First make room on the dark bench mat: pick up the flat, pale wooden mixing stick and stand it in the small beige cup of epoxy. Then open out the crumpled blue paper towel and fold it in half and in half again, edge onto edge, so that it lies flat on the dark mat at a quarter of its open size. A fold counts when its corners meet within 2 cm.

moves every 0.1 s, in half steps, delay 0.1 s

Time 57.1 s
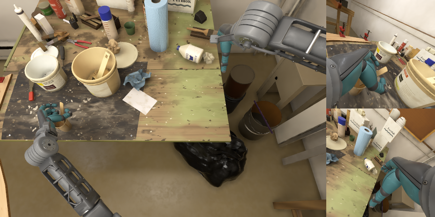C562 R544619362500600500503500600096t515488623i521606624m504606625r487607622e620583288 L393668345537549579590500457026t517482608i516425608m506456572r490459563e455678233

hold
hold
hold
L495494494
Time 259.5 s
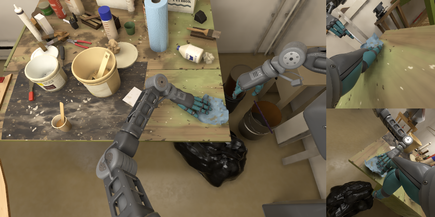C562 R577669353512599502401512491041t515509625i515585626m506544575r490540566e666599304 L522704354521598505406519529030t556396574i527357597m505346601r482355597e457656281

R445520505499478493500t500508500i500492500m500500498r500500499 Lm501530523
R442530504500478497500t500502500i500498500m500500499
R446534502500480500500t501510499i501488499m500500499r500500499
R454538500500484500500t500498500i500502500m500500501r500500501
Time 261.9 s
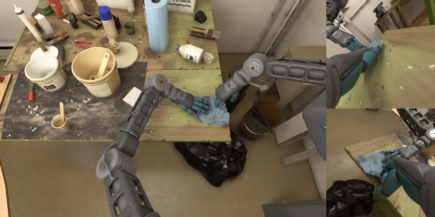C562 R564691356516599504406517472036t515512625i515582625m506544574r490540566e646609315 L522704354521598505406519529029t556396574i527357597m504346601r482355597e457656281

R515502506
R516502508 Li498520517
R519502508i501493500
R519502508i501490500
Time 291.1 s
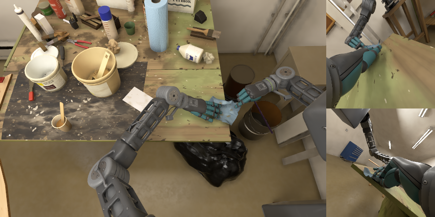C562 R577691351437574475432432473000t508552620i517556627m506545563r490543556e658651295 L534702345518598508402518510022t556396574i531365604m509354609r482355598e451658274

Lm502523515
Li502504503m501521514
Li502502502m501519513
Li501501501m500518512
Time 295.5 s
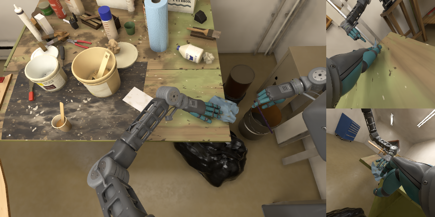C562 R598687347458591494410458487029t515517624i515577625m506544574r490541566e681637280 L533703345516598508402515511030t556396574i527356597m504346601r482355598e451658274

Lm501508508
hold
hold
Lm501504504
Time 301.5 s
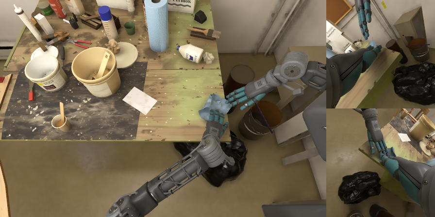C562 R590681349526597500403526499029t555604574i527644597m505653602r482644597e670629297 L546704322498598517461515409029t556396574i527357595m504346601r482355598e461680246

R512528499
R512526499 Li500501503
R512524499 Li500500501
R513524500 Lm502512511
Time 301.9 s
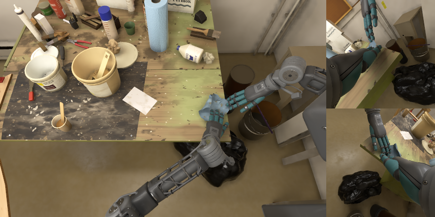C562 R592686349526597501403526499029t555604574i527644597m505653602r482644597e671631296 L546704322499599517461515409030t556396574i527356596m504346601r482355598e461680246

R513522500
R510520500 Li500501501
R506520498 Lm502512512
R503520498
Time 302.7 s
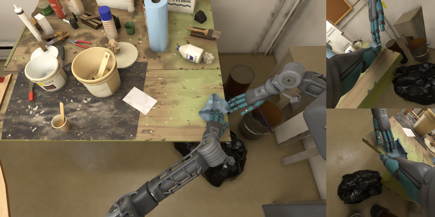C562 R595694349525597501403525499030t555604574i527644597m506655600r482644597e672633294 L546704323499599517461515409029t556396574i527356596m504347602r482355598e461680246

R496522495m498499502
R495522494m496498503 Lm503512512
Rm496497504 L495518494489500506500i501501501
R492516493m495496505
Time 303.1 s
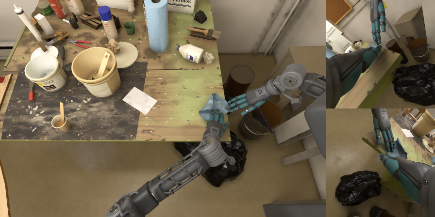C562 R595695350521598502402521499031t555604574i527644597m507656599r482644597e673634292 L547704323499598518462516409029t556396574i526357597m504347602r482355598e461680246

L494516495
Rm494497504
Rm494497504 Li501501502
Rm493497503 Lm503512512
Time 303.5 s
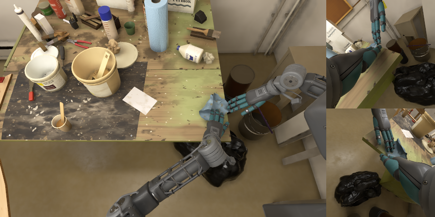C562 R595695350521598502402521499031t555604574i527644597m507655600r482644597e673634292 L547704323498598518462516409029t556396574i527357597m504347602r482355598e461680246

Rm494496504
Rm494495505
Rm494497503
R499514496 Li500501501
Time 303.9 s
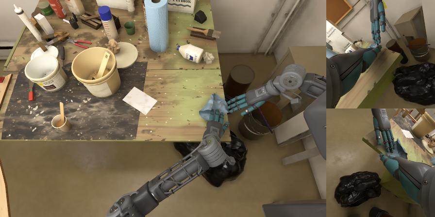C562 R595695350521598502402521499029t555604574i527644597m505653603r482644597e673634292 L547704323498598518462515409030t556396574i527356597m505346602r482355598e461680246

R502512496
R506508495m494498501 Lm503513513
R510506497m495497501 L496516495i500502501
R512508499 Lm502513513
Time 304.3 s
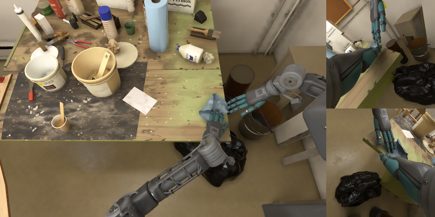C562 R595695349522598501402522498030t555604574i527644597m503654602r482644597e673634292 L546704323498598517461515409030t556396574i528356596m505346601r482355598e461680246

R507514499m497497501 Li499502502m501513512
R500518497m497496503
R498520497m497495505 Lm501513513
R495518496m497493507 Lm502513513
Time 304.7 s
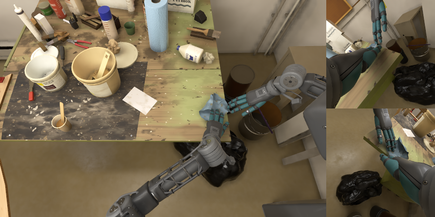C562 R596696349522597501403522499032t555604574i527644597m504658595r482644597e673634292 L547704323498598517461515409029t556396574i526357597m504347602r482355598e461680246

Rm497493508
Rm497492509
R501516494m496492510
R511514494
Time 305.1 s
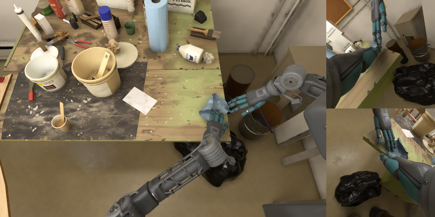C562 R596696350521598502402521499031t555604574i527644597m504657596r482644597e674634292 L547704323498598518461516409029t556396574i526357597m504346602r482355598e461680246

R528512493m496491511
R542510495
R550506496m500492510
R546496497m503502499
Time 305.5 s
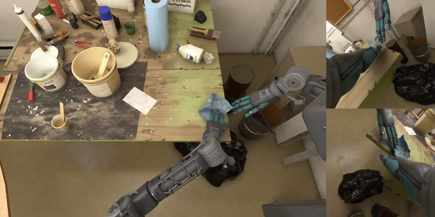C562 R601697349524597501403524499027t555604574i527644597m501649606r482644597e675634290 L546704323498598517461515409029t556396574i527357597m505346601r482355598e461680246

R543494497499502498500m503505496 Lm501514513
R543494497499500506500
R540494496499500518500m501502498 Li500501502
R539492495499500531500
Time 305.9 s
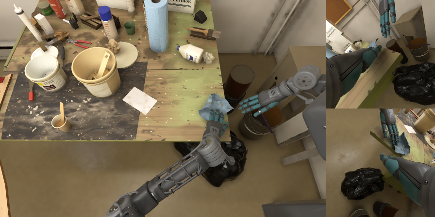C562 R610696349523597501403523499029t555604574i527644597m504653602r482644597e680631286 L546704323498598517461515409029t556396574i527357597m505346602r482355598e461680247

R539492492498500537500e536482455
R538490493500500536500 Li500501501
R530490497501502530500
R520494497500502523500 Li501500500m501514513
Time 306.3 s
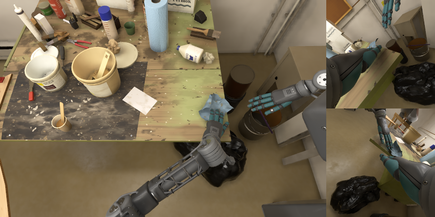C562 R617694347499600501400499499029t555604574i527644597m504653602r482644597e686628277 L546704323498598517461515409029t556396574i526356597m505346602r482355598e461681247

R510498497 Li501502501
hold
hold
hold
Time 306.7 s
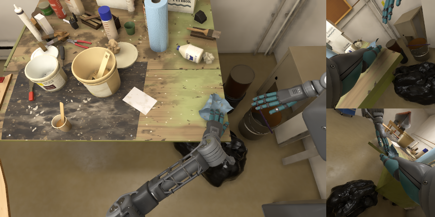C562 R618693347491600501400491500029t555604574i527644597m504653602r482644597e688628274 L546704323498598517461515409029t556396574i527357596m505347602r482355598e461681247

Li500501502m500514513
hold
hold
R499502496
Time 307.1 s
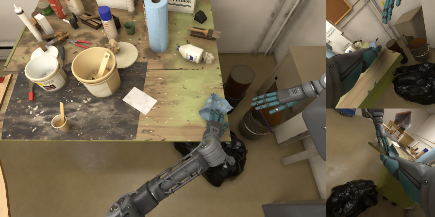C562 R618693347492600501400492500029t555604574i527644597m504653602r482644597e688628274 L546704323498598517461515409029t556396574i527357597m504346602r482355598e461681247

hold
hold
R499502498 Lm500514514
hold
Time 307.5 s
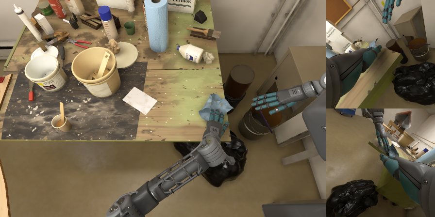C562 R618693347492600501400492500029t555604574i527644597m504653602r482644597e688628274 L546704323498598517461515409029t556396574i527357597m504347602r482355598e461681247

hold
L490518497490506503500
L483518498490514503500
L470518501489524506500m501514513
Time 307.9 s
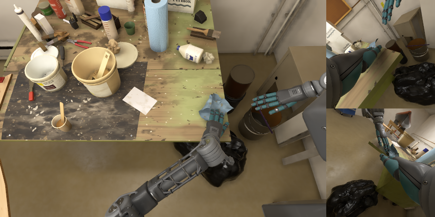C562 R618694347492600501400492500029t555604574i527644597m504653602r482644597e688628274 L546704323499598518459516410029t556396574i526356597m504346602r482355598e461680247

L463516501489532506500m501514513
L458516502489536506500i501502502
L457516503489538506500m501515514
L458516505489538506500
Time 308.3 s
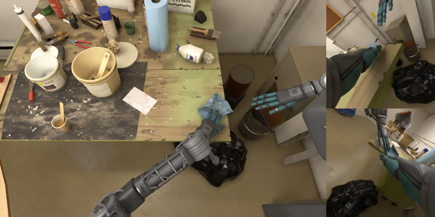C562 R618694347492600501400492500029t555604574i527644597m504653602r482644597e688628274 L540704324501598518440515422030t556396574i527356596m504346601r482355598e451674247

L461516508489538506500i501503503
L460518511489538506500m502516515
L461518512492538506500
L461518512492538506500i501503504
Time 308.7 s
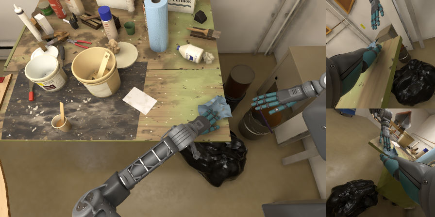C562 R618694347492600501400492500029t555604574i527644597m504653602r482644597e688628274 L534704327506598517421515440030t556396574i527356596m504346601r482355598e441665251

L463518514491538507500
L465516517492538509500
L468516520492538509500m502517515
L469518519492538509500
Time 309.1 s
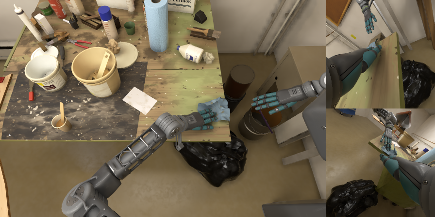C562 R618694347492600501400492500029t555604574i527644597m504653602r482644597e688628274 L528703332510598515408515463030t556396574i527356596m504346601r482355598e436658255

L470518521492538509500
L472518522495540509500m502517515
L476518524496540511500i500503504m502517516
L478518524496540511500
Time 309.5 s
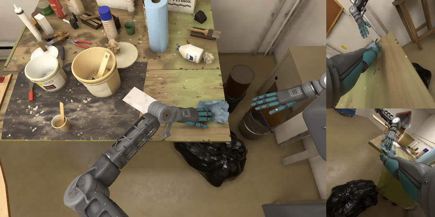C562 R618694347492600501400492500029t555604574i527644597m504653602r482644597e688628274 L524704337514598512402515488030t556396574i527356596m504347601r482355598e437655261

L480518526496540511500i500502503
L480516526496540511500i500504504
L482516526497538512500e539486556
L487516528499538511500m504518517e542482561
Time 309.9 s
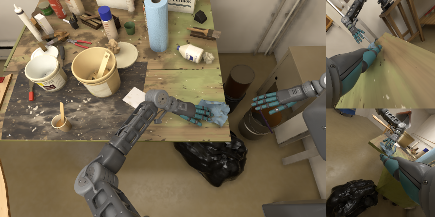C562 R618694347492600501400492500029t555604574i527644597m504653602r482644597e688628274 L522703343516598508402515514030t556396574i526356597m503346601r482355598e443655270

L488518527500538513500
L493514523500536513500i501503502
L495508516500530513500i501503502
L501498507501520512500i501502501m505517515
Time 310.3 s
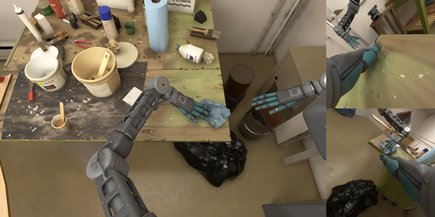C562 R618694347492600501400492500029t555604574i527644597m504653602r482644597e688628274 L522703349518598504408515537028t556396574i526358599m503347603r482355598e451652280

L503488498501510512500i501501499
L502476493503504513500i501498496m505516513
L499468496
L490458500503498510500i500496496
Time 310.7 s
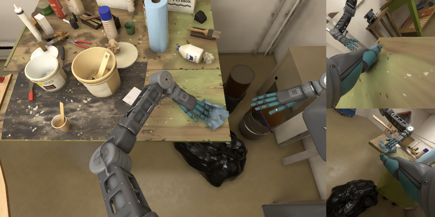C562 R618694347492600501400492500029t555604574i527644597m504653602r482644597e688628274 L522699349514599503410512543022t556396574i527360602m506358613r482355598e454650283

L486450501505494509500i500497496m501502502
L478442497505486509500i500497496m498490492
L474440490503478508500i500498497m497487489
L478450479501470504500i500499499m497488489
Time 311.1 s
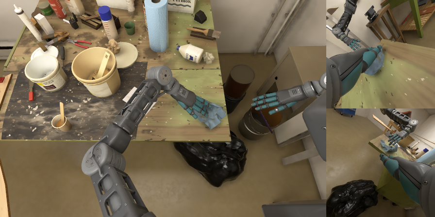C562 R618694347492600501400492500029t555604574i527644597m504653602r482644597e688628274 L519689349508599506407505537023t556396574i527357597m507358613r482355598e450647283

L491466469500466503500m498491491
L502482458500464500500e453494456
L510490454500462500500e453494453
L512494450500462500500
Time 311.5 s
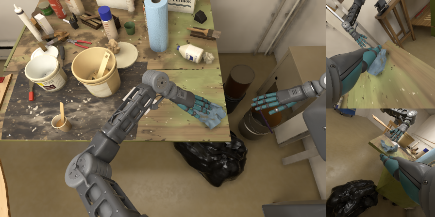C562 R618694347492600501400492500029t555604574i527644597m504653602r482644597e688628274 L517683342504600508401503514029t556396574i527356597m504347603r482355598e440644275

L513496452500462500500
L513494452500462500500
L513494452499462498500
L512494450500464497500
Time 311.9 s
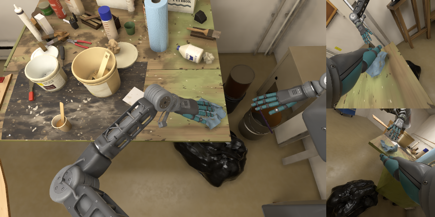C562 R618694347492600501400492500029t555604574i527644597m504653602r482644597e688628274 L519681332501600509401503487029t556396574i527356597m504347602r482355598e432644266

L512496450502464499500
L513494452500462500500
L514496453500462500500
L519496462499462498500
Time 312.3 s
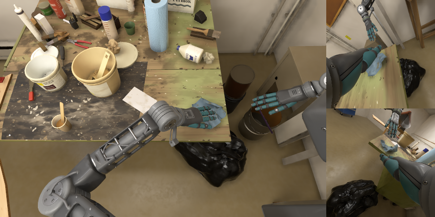C562 R618694347492600501400492500029t555604574i527644597m504653602r482644597e688628274 L522680321499600509409503459029t556396574i527356597m504347602r482355598e427643258

L524500469500462497500
L528502478502462499500
L530504479502462499500
L531502481502462499500
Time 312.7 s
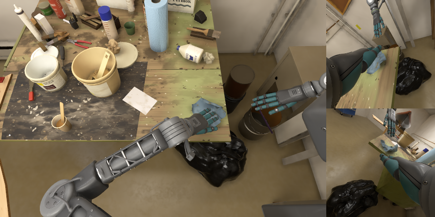C562 R618694347492600501400492500029t555604574i527644597m504653602r482644597e688628274 L526680317498600509421504439029t556396574i527356597m504347602r482355598e428645256

L531504481502462499500
L532504483502462499500
L531504484502462499500e543538522
L532502483502464499500
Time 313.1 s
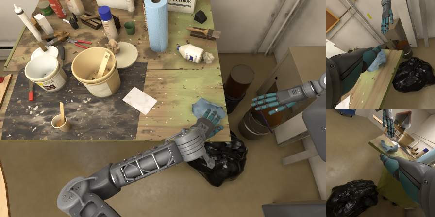C562 R618694347492600501400492500029t555604574i527644597m504653602r482644597e688628274 L533681312496599509442506419029t556396574i527356597m504347602r482355598e436655260

L531504484500464500500
L531504481500462500500
L529504482502462499500
L526502485502470499500
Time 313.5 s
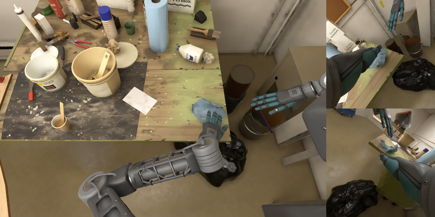C562 R618694347492600501400492500029t555604574i527644597m504653602r482644597e688628274 L538681309495599509462506408029t556396574i527356597m504347602r482355598e444661263

L519504488501478502500
L511500494501488502500
hold
L500500500500498500500
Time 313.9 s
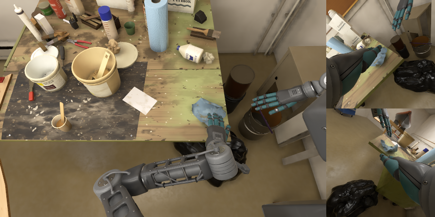C562 R618694347492600501400492500029t555604574i527644597m504653602r482644597e688628274 L541682307494599509475507403029t556396574i527356597m504347602r482355598e453667266

hold
L500500500500500500500
Rt503499501i500499502
Rt518483510i497491509m500481515r500494507
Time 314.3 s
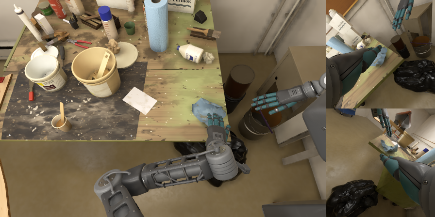C562 R618694347492600501400492500030t555604574i527644597m504653602r482644597e688628274 L541682307494599509476507403029t556396574i527356597m504347602r482355598e453667266

Rt522455528i492478519m499434523r502457523
Rt503427543i490473520m501400493r506412508
Rt461412541i492474515m502416456r507409468
Rt441425522m503459452r505444449
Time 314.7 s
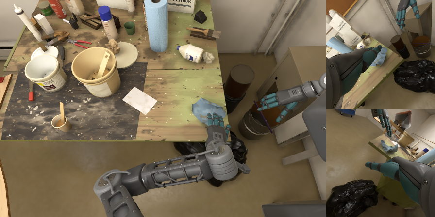C562 R618694347492600501400492500035t565533618i516614620m505552601r488557606e688628274 L541682307494599509476507403029t556396574i527356597m504347602r482355598e453667266

Rt453455505r502483464
Rt477479497m500499493
Rt491493498r500499494
hold
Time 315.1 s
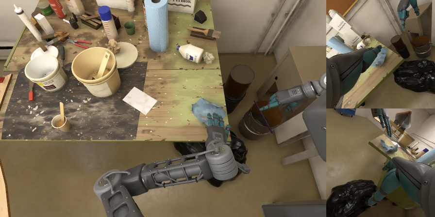C562 R618694347492600501400492500071t518489623i515606623m506544575r490540570e688628274 L541682307494599509476507403029t556396574i527356597m504347602r482355598e453667266

hold
hold
hold
hold
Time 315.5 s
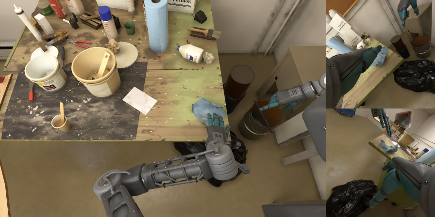C562 R618694347492600501400492500072t515488623i515606623m506544575r490540566e688628274 L541682307494599509476507403029t556396574i527356597m504347602r482355598e453667266

hold
hold
hold
R497498500t500501500i500499500 L493506511500504500500
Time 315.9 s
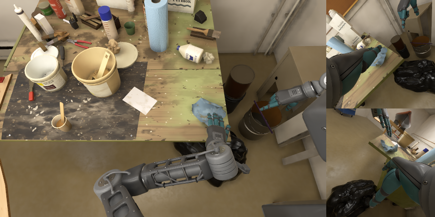C562 R618694347492600501400492500072t515488623i515606623m506544575r490540566e688628274 L541682307494599509476507403029t556396574i527356597m504347602r482355598e453667266

R494494499t500502501i500497501 L483512521500508500500
R488490501499498498500i500498501 L471518535502514499500
R486488501500498497500t500502501i500498501 L465522540503518500500
R484488502500498497500 L462526545503518500500
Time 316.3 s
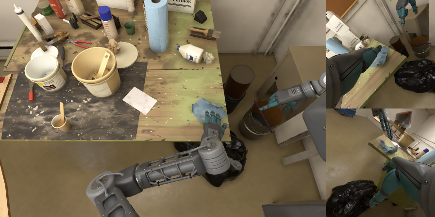C562 R617692347492600500400492499069t515490624i515604624m506544575r490540566e688628275 L538684312495599510469507405029t556396574i527356597m504347602r482355598e449665264

R484488502500500497500t500503501i500497501 L466528544502516499500
R485488504 L478530540502514499500
R486486501500500497500 L490534536502510499500e485488494
R486486501500498497500t500506502i500494502m500500499r500500499 L501538527503508498500e496496498
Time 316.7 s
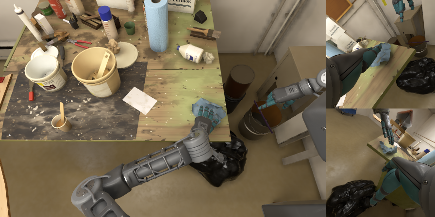C562 R613690347494600500400494499065t515492624i515601625m506544575r490540566e687628277 L532691322496599511458509409029t556396574i527356597m504347602r482355598e440660260

R486486501500498497500t500503500i500498500r501500500 L504538525
R484488502t500509502i500491502r500500499 L502536516504504499500
R486488501499500498500t500500499i500500499r500500501 L502532509
R487488503499500496500t500506501i500493501r500500499 L500530500
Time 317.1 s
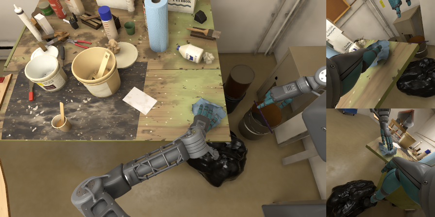C562 R611687348496600500400496498055t515499626i515595627m506544574r490540566e686628278 L533697325497599514456511411029t556396574i527356597m504347602r482355598e440660260

R484488502t500498498i500502498m500500501r500500501 L499528496502500499500
R484486502500498497500t500503500i500496500m501500500r500500499 L497530492
R486488501t500513501i500487501m501500497r500500497 L494530489
R486486501500498497500t500501500i500498500m501500500r500501500 L494524489
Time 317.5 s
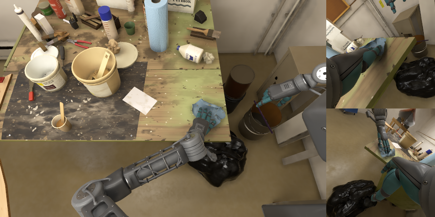C562 R608685348498600500400498497048t515503626i515589627m507544573r490540565e684628281 L532703324498599515456513411031t556396574i527355596m504344599r482355598e440662256

R486486501t500506500i500494500m500500498r500501499 L494522489i500500499
R484486502500500497500t500494499i500506499m499500502r500500502 Li500501501m500505506
R486488501500500497500t500506500i500494500m499500499r500500499 L495514494496504501500i500503503m500505506
R484488499t500496499i500503499m500500502r500499501 L491510502494514502500
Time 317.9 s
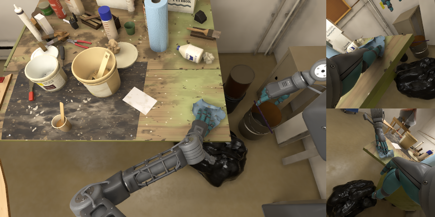C562 R605682349500600500400500497045t515505626i515587626m506544573r490541565e683628282 L532705324499599517456515412033t556396574i527353592m504342596r482354596e439662254

R484488499499498498500t500504500i500495500m500500499r500500499 L486510505495526504500i501504505m501506507
R484488499t500496499i500507499m500500501r500500502 L485510509494534505500i501506507m501506508
R486488501499500496500t500496499i500504499m500500501r500500501 L487512513492538503500i501506507m502506508r501501501
R487488500t500498499 L487512515492538503500i502505506m502507509
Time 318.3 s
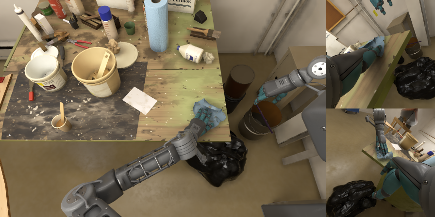C562 R602680349501600500400501496045t515506625i515587626m506544573r490540565e682628284 L530705326501598518441515421033t556396574i525354593m503343597r482355597e435658255

R486488501500500497500t500499500 L488512517492538503500m503509510r501501501
R486488501500498497500t500506500i500494500m500500499 L489512519492538506500i503505506m503510511r501501501
R486486501t500501500i500498500m500500501 L492512519492538506500i503505506e494456541
R488488501t500506500i500493500m500500499 L493514521492540506500i503505506m504510511r500499500e499458544
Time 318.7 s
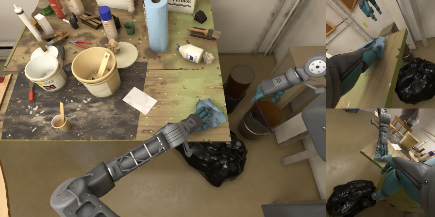C562 R599677350503600500400503495044t515506625i515586625m506544574r490540566e680628287 L527704331506598518423516438031t556396574i525355595m503344599r483356598e431650258

R487488500500500497500t500499500i500499500m500500501 L494516522492540506500i503506507m504511511
R487488500t500501500i500500501 L497516522492540509500m504511512
R487486500500498497500t500499500i500501500 L498516524492538509500i503506506
R488488501t500502500 L501516524493540511500m504511511r500499499
